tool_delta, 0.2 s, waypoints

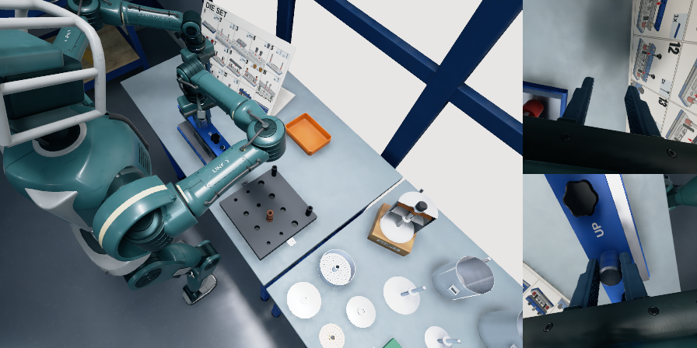R -185 799 626, -1 100 0, -88 -1 -48, 25. L -218 840 884, 0 100 0, 80 0 60, 40. Base. Camera 1808, 0 88 48, 100 -1 0

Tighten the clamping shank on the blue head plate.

R500500500500500500475 L500500500 B500500500
